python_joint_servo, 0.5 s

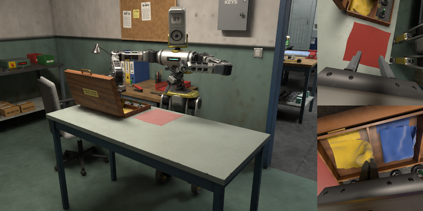R joints 95 58 -111 102 86 -77 54, 435 -301 89, -1 -7 -100, -15 -99 7, 3. L joints 84 52 -80 106 111 -73 -46, 418 114 206, -8 -52 -85, -99 14 0, 49. Torso joints 467. Base. Camera 2037 950 680, -83 -47 -30, -49 87 -1
right.servo_j([1.665, 1.007, -1.937, 1.788, 1.507, -1.336, 0.942])
right.gripper.move(0.003)
left.servo_j([1.464, 0.902, -1.393, 1.851, 1.931, -1.282, -0.809])
left.gripper.move(0.049)
torso.move(0.467)
base.move(0.000, 0.000, 0.000)

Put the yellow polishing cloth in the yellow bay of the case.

right.servo_j([1.630, 0.847, -1.950, 1.743, 1.473, -1.365, 1.066])
right.gripper.move(0.004)
left.servo_j([1.456, 0.903, -1.397, 1.852, 1.926, -1.274, -0.814])
torso.move(0.471)
